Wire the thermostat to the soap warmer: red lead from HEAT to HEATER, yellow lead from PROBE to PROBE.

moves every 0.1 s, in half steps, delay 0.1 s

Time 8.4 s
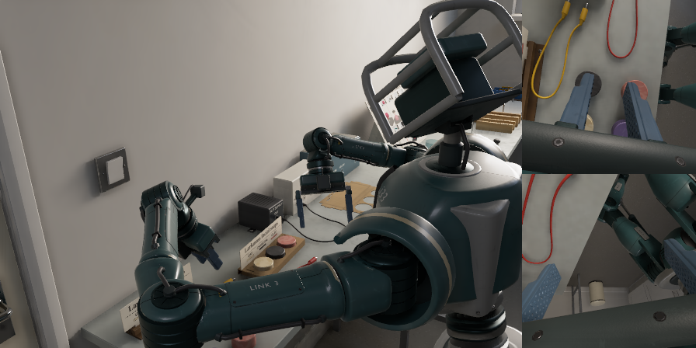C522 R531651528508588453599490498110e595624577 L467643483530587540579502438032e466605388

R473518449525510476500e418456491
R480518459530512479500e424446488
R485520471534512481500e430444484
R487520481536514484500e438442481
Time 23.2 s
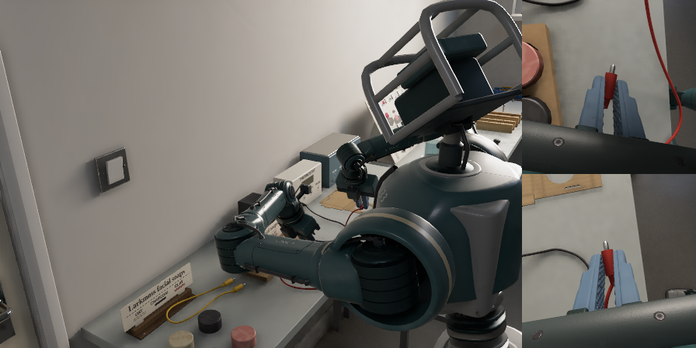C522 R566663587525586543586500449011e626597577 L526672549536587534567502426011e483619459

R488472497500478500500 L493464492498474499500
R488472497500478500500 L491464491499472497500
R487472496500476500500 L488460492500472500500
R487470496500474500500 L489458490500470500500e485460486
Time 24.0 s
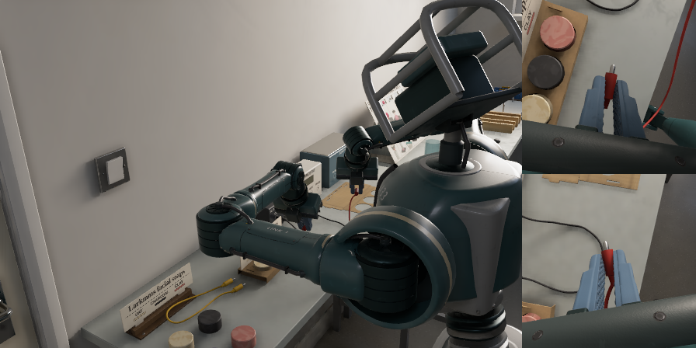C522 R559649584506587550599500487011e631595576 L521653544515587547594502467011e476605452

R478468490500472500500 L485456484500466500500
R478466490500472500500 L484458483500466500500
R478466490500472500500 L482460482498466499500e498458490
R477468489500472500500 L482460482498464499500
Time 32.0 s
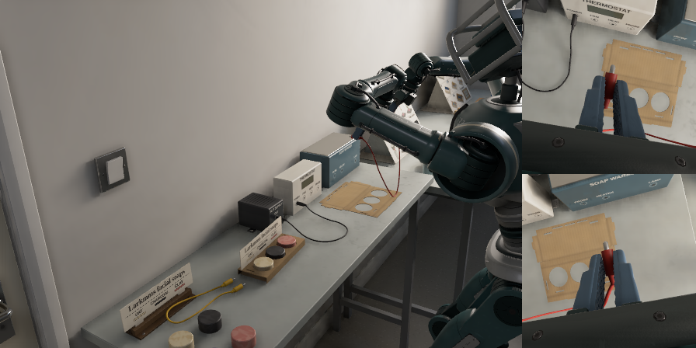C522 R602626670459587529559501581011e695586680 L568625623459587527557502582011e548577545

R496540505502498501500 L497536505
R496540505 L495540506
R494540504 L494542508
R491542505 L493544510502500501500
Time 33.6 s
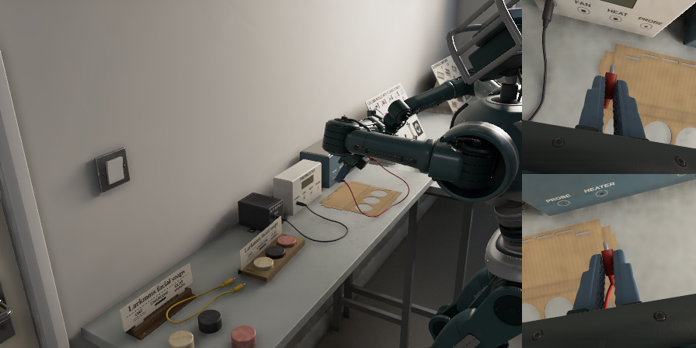C522 R588664679459586529559501581011e682596684 L555664633458587527557501582011e546599552

R479534516e475504501 L480536515
R479532516 L480532515
R480528515 L481530515
R482528514 L482528514
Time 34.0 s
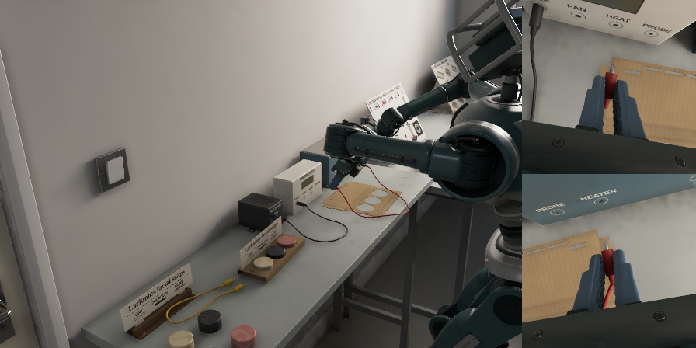C522 R584672683459586529559501581011e676598684 L551671637459587527557501582011e547602554

R482524514 L485522513
R483520512500498500500 L486520511
R486516511 L487518509
R491510505
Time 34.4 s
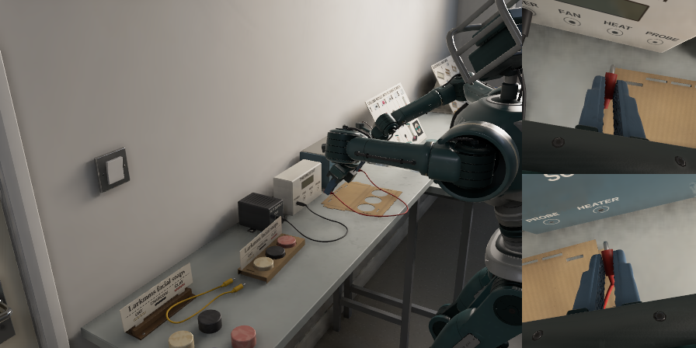C522 R580676686458586529558501582011e672600684 L548676639458587527557501582011e548605555

R497504501
L500498500500498500500
L498500499
hold
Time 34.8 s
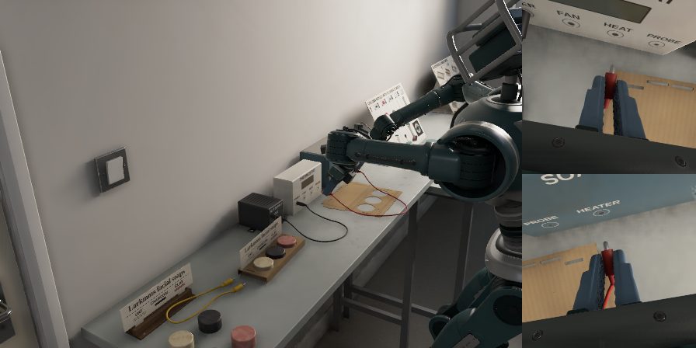C522 R580677686458586529558501582011e672600684 L548676639458587527556501583011e548606555

R497500501 L495502502
R496502505 L489504504
R492504507 L486504506
R489504508 L485506508
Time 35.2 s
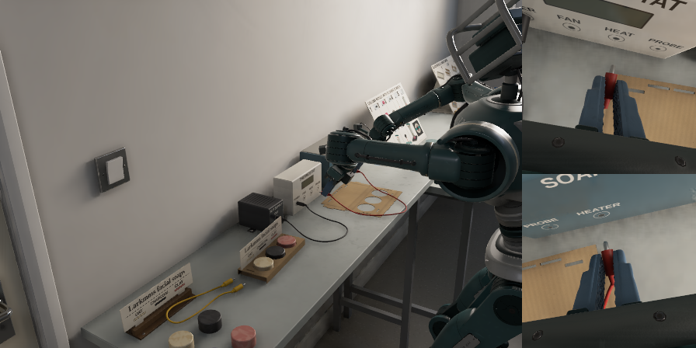C522 R579678687458586529558501582011e671600684 L545677640458587527556501583011e548607556

R487504509 L485506508
R486504511 L486506506
R489504510 L485506508
R489504508 L487506509
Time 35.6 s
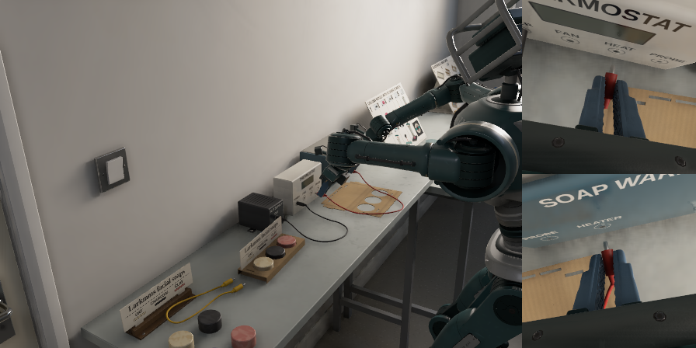C522 R576679689458586529558501582011e668601683 L542678642458587527556501583011e549608556

R490504506 L488504507499498502500
R493504505 L491502505
R496502505 L495500502
hold
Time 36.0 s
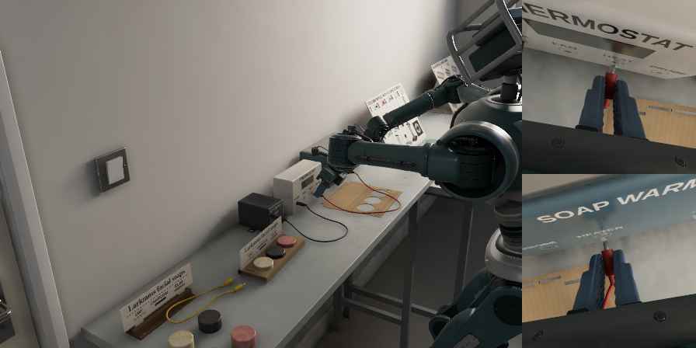C522 R574679690458586529558501582011e666601683 L540679643458587526556502583011e550609557

R500500500
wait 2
L499500502
hold
L498500504
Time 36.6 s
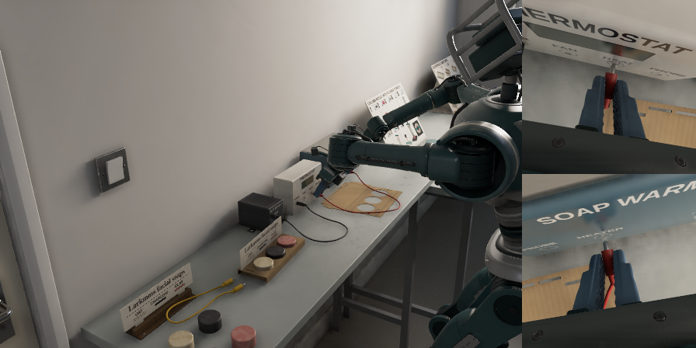C522 R575679690458586529558501582011e666602683 L540679643457587526556502583011e550609557

L496500503
L496500503
hold
L495500502
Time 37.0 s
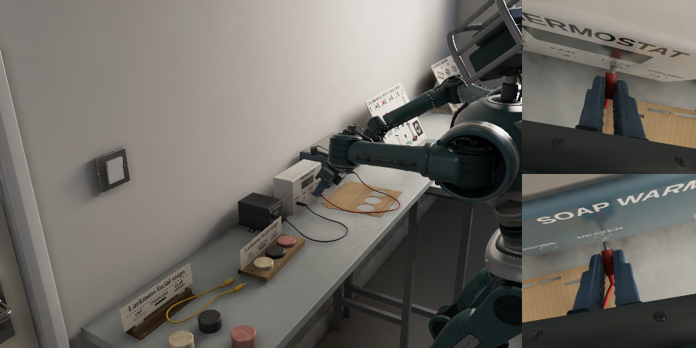C522 R575679690458586529558501582011e666601683 L540679644458587526556502583011e550609558

hold
L493500501
L492500503
L492500503
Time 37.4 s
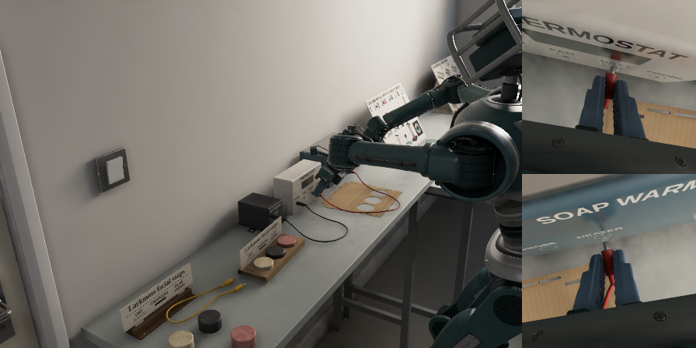C522 R575679690458586529558501582011e666601683 L539679644458587526556502583011e550609558

L491500505502500501500
L489500504
L489502504
L489502504
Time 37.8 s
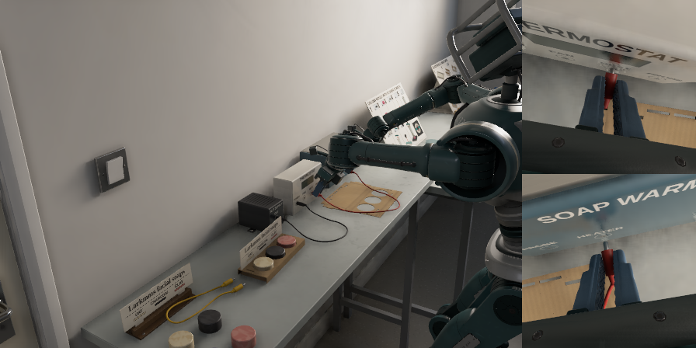C522 R575679690458586529558501582011e666601683 L539679644459587527556501583011e550609558

L488500506
L498500499500500500500
hold
hold
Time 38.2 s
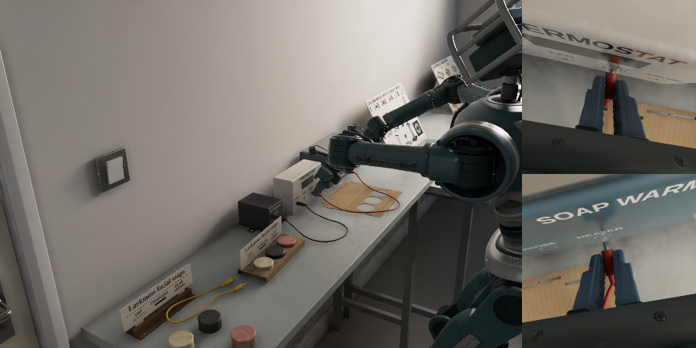C522 R574679690458586529558501582011e666602683 L539679644459587527556501583011e550609558

hold
hold
hold
L498500499501500503500
hold
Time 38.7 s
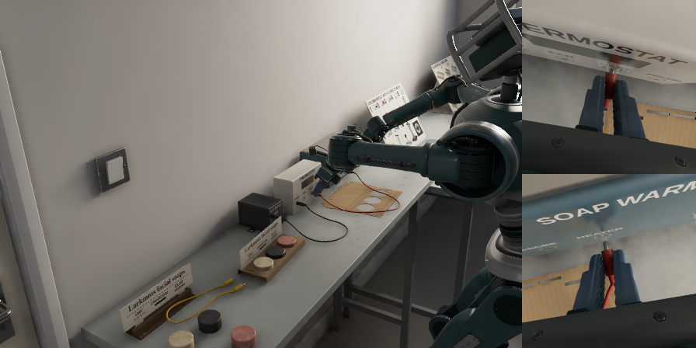C522 R575679690458586529558501582011e666601683 L539679644458587527556501583011e550609558

hold
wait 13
L497498501
hold
hold
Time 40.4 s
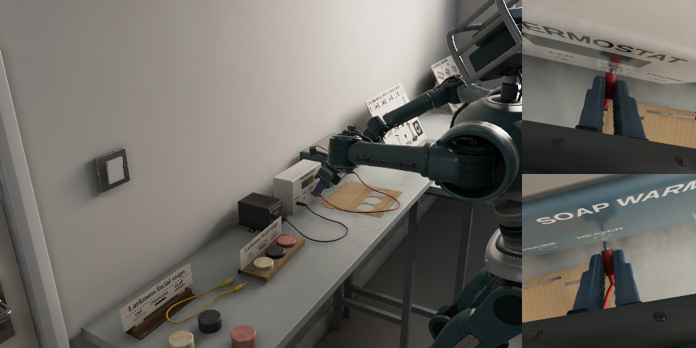C522 R575679690458586529558501582011e666602683 L539679644458587527556502583011e550609558

L496498503
L494498504
hold
L493498505
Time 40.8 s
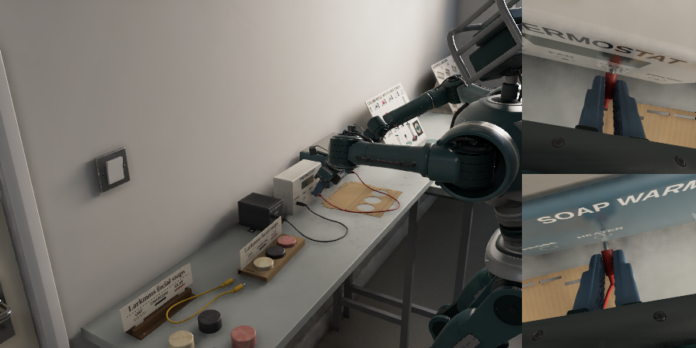C522 R575679690458586529558501582011e666601683 L539679644459587526556502583011e550609558

hold
L492498507
hold
L490498506
L489498508
hold
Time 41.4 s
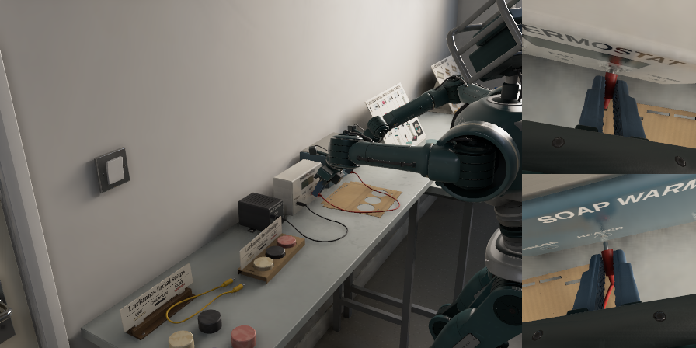C522 R575679690458586529558501582011e666601683 L539679644459587526556502583011e550609558

L489498508
hold
L489500508
hold
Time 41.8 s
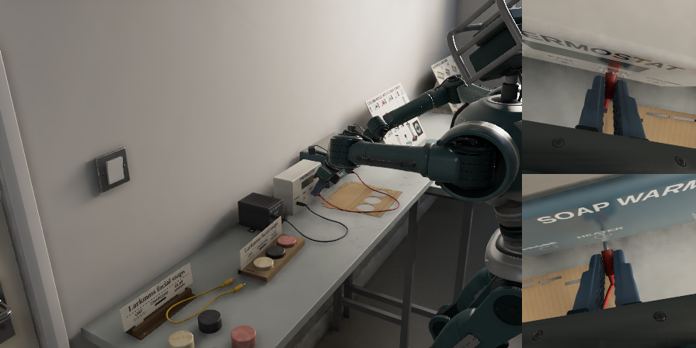C522 R575679690458586529558501582011e666601683 L538679645459587526556502583011e550610558

L490500506
L489500508
hold
hold
L499500502502500501500
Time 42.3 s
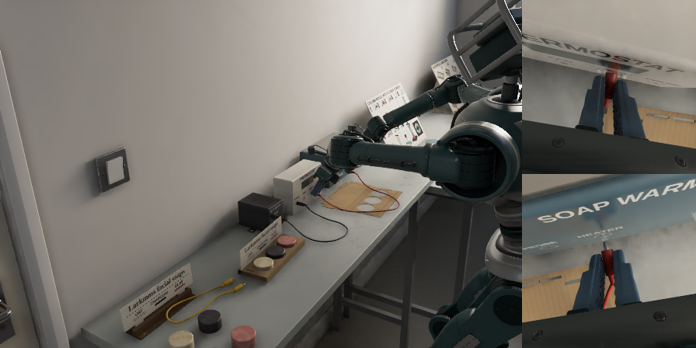C522 R575679690458586529558501582011e666601683 L538679645459587526556502583011e550610558

hold
hold
hold
hold
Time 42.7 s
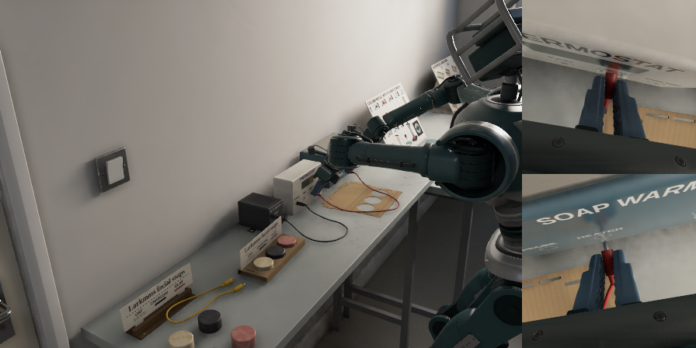C522 R575679690458586529558501582011e666602683 L538679645459587526556502583011e550610558

hold
L499500502501500503500
hold
hold
hold
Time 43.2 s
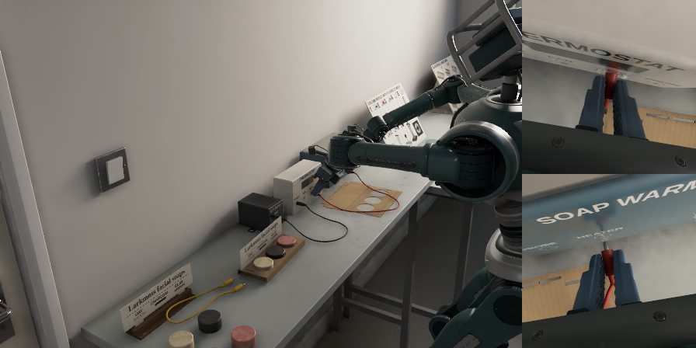C522 R575679690458586529558501582011e666601683 L538679645458587527556502583011e550610558

L500500500
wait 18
L503500499
hold
hold
hold
hold
hold
hold
hold
hold
hold
hold
hold
hold
R497500501
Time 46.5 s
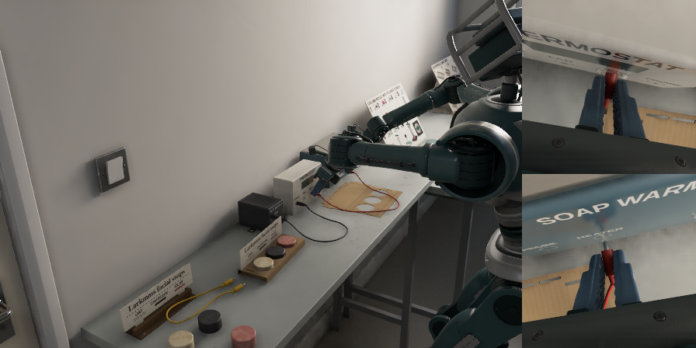C522 R574679690458586529558501582011e666601683 L538679645457586527556502583011e550610558

R495500502
R495500502
R496500503
hold
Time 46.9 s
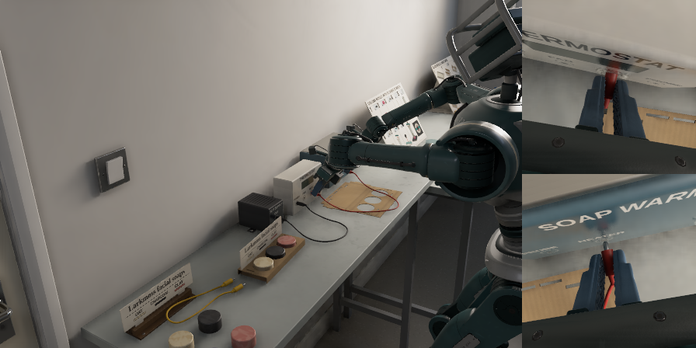C522 R573679691458586529558501582011e665602683 L538679645457586527556502583011e550610558

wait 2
R499498497
hold
R498498499
R497500501
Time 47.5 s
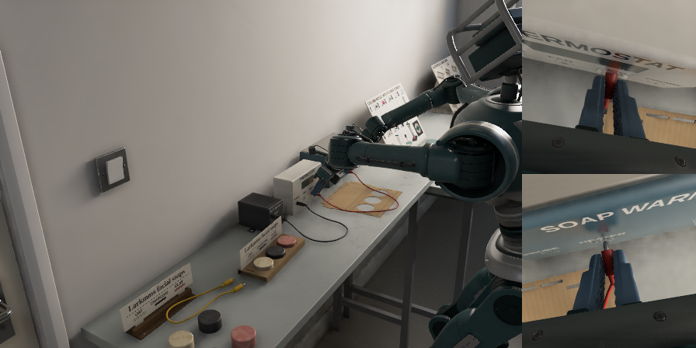C522 R573679690458586529558501582011e665602683 L538679645457586527556502583011e550610558

R497500501
R497500501
R495500502
hold
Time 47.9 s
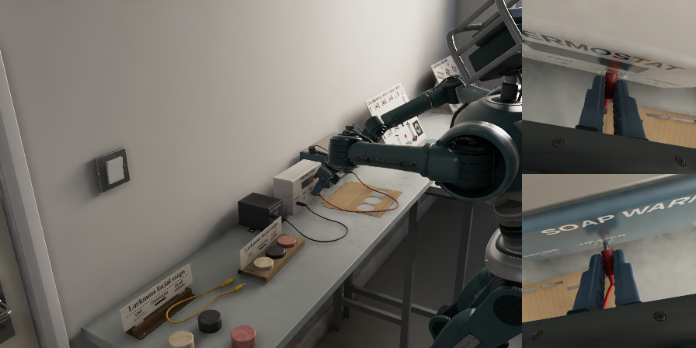C522 R573679691458586529558501581011e665602683 L538678645457586527556502583011e550610558

hold
R495500502
hold
R495500502
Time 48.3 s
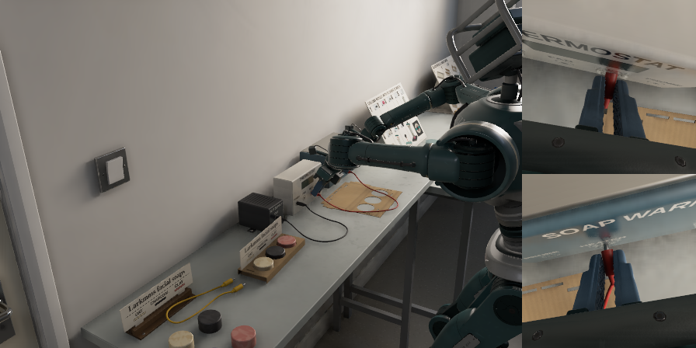C522 R573679691459586529558501581011e664602683 L538678645457586527556502583011e550610558

R495500502
R492500503
hold
R492500503
R491500505
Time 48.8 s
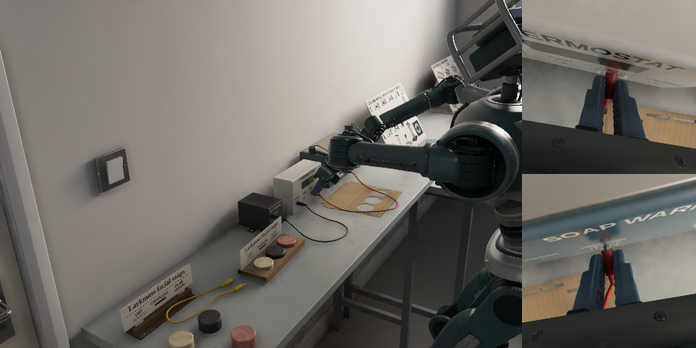C522 R572679691459587529558501581011e664602683 L538678645457586527556502583011e550610558

hold
R490500506
R490502506
R489502508
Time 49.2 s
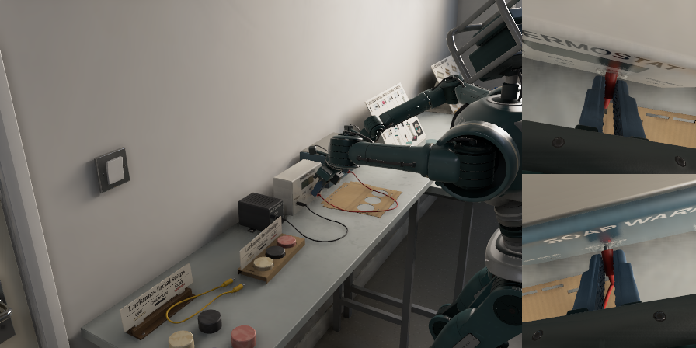C522 R572679691459587529558501581011e664602683 L538678645457586527556502583011e550610558

hold
R490502506
hold
R500500500500500500500 L500500500500500500500
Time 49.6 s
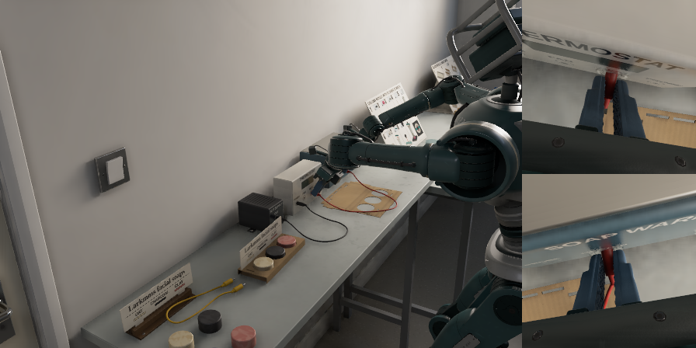C522 R571679692459587528558501581011e663602683 L538678645457586527556502583011e550610558

hold
hold
hold
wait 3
R500502500501500503500
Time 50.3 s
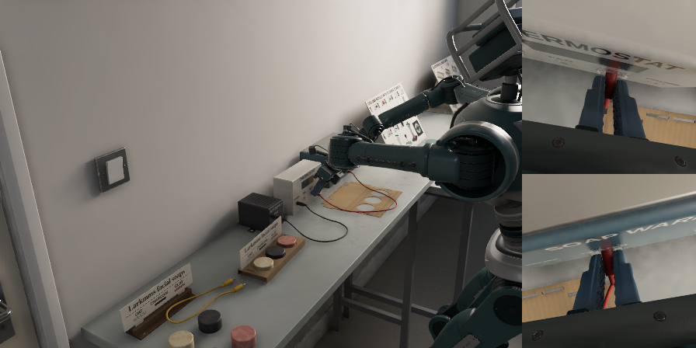C522 R571679692459587529558501581011e663602683 L538678645457586527556502583011e550610558

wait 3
R500500500
hold
R501500498
hold
hold
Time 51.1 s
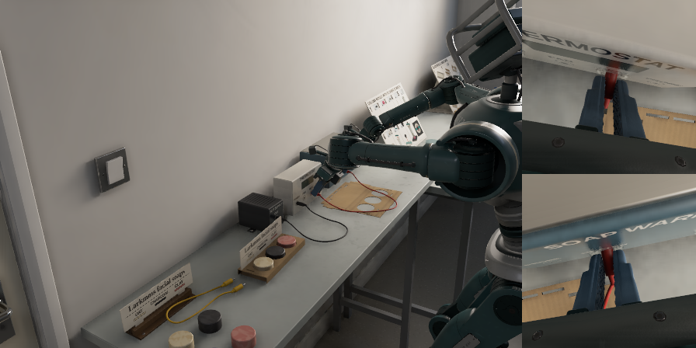C522 R571679692458586529558501581011e664602683 L538678645457586527556502583011e550610558

hold
R502500496
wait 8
R500500500500500500500
hold
hold
hold
R500500500500500500517 L500502500500500500517
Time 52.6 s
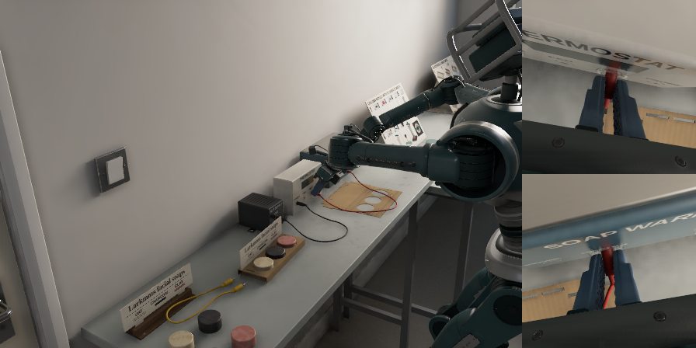C522 R571679692458586529558501581011e664602683 L538678645457586527556502583011e550610558

hold
hold
hold
R503496499 L500496500
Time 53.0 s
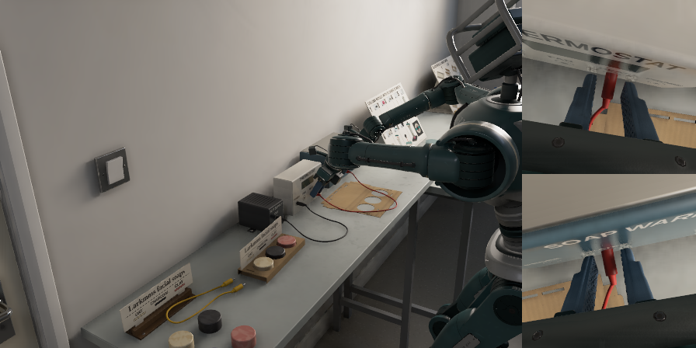C522 R571679692458586529558501581028e664602683 L538679645457586527556502583028e550610558

R507488495 L505488498
R512478493 L512478494
R515472492 L515472492
R516470490498498499500 L516470490
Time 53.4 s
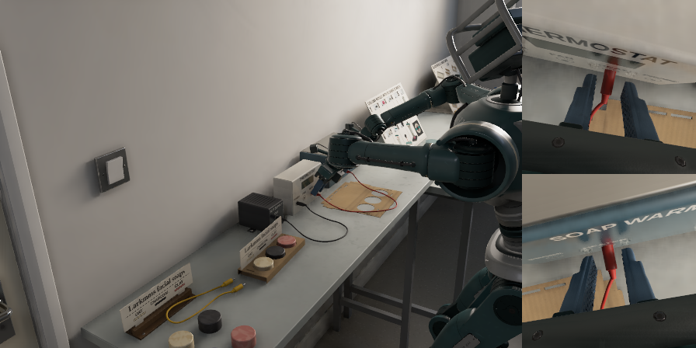C522 R573676691458586529558501581028e667600683 L540675644457586527556502583028e549607557

R516468490 L519470489
R516466490 L519468489
R517466488 L518466486
R517466488 L515468487
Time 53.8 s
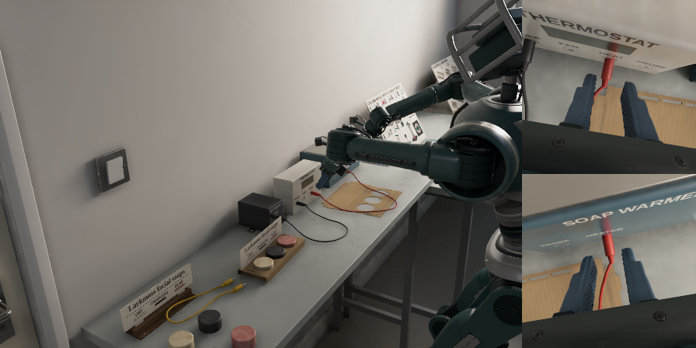C522 R577668688458586528557501582028e672597684 L544668641457586527556502583028e548603555

R514470489 L511470490e496478494
R511474490500502500500 L509472491500502500500
R509482491501510498500 L504474491500510500500
R506488492501520498500 L501476494500518500500
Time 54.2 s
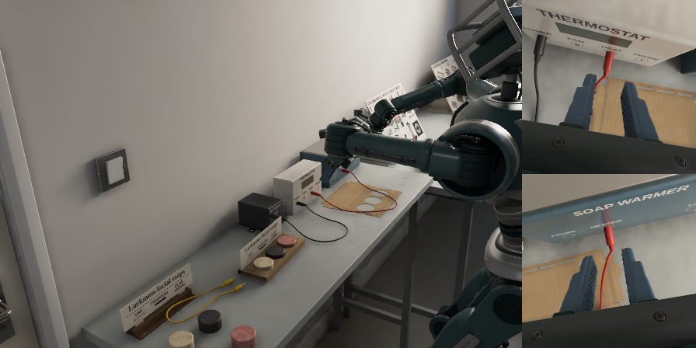C522 R580662686459586530560501580028e674595684 L546661639458586528559502581028e546599552

R504488491500526500500 L498476495500526500500
R507488490500530500500 L496478494498530499500
R505490485500532500500 L494476488498532499500
R504490482500532500500 L494476486500532500500
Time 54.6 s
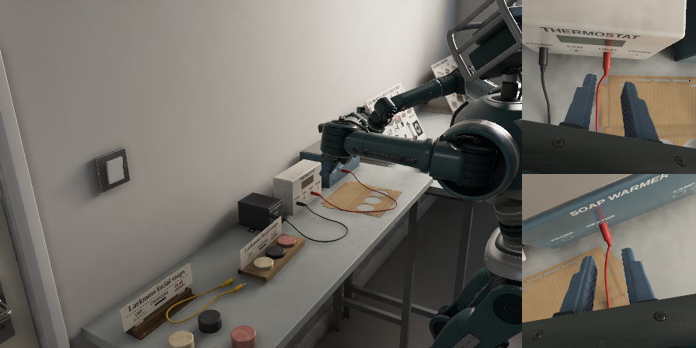C522 R581660683467586538576501565028e670593683 L546656637465587536575502566028e543597546

R503490479500532500500 L491476482500534500500e483486456
R502490477500534500500 L493478479500534500500
R500490473501534498500 L490480475500534500500
R499490471501534498500e453484486 L487480472500534500500
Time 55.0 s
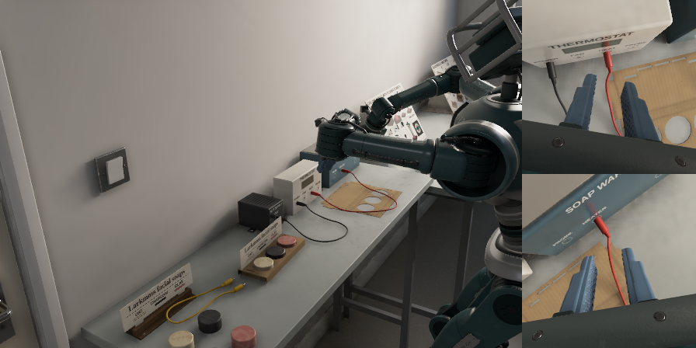C522 R581658679476586545589501546028e663592682 L544651634474586543588502548028e539595535

R498492468500534500500 L485480466500534500500
R496494467500534500500 L484480464500536500500
R495494464500536500500 L484482459498536499500
R493494459500536500500 L483484456498534499500e493500446
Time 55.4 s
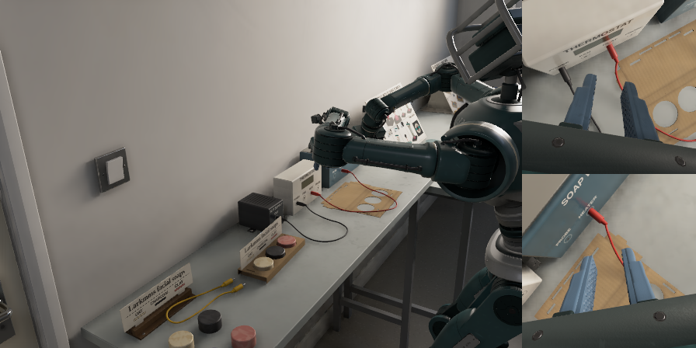C522 R580656672489586550598500521028e652590678 L541647626486586549597502523028e536596523

R491496458500534500500 L481484453500534500500
R491496458500532500500 L478484449500534500500
R488494456498532499500 L476486448498534499500
R485494453498532499500 L476486448498534499500
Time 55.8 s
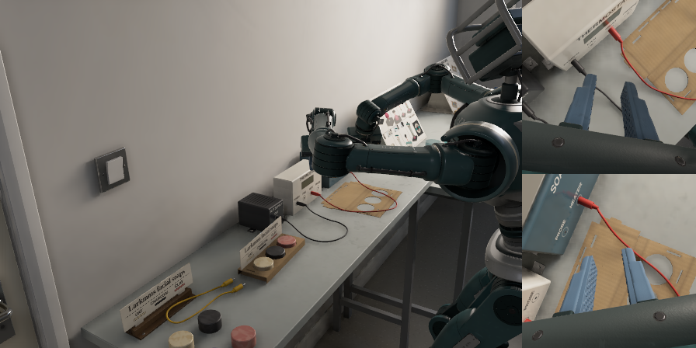C522 R577654662504586550600500492028e641589673 L536643614501587550600502494028e536597511

R486496451500532500500 L477486447500532500500
R486498451500532500500 L476490444500532500500
R486498451500530500500e452488461 L475492441500530500500e504504460
R483496452500528500500e455476456 L475492441500530500500
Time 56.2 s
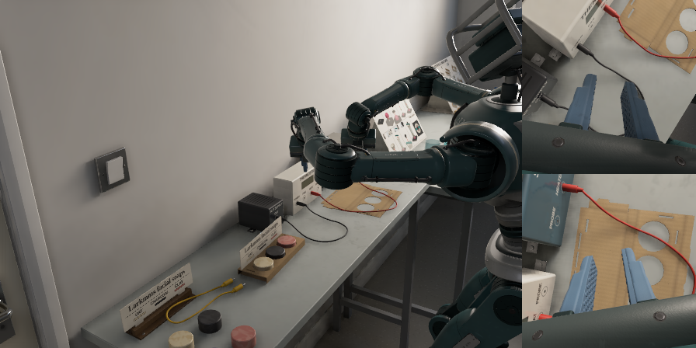C522 R574654652516586548595500468028e630589665 L530640602513587548595502470028e536599501

R482496454500528500500e458476453 L477492442500528500500
R484498455500526500500e462484455 L475496446498526499500
R483498456500524500500 L474496448498526499500
R484498459500524500500e466492459 L478496449500526500500
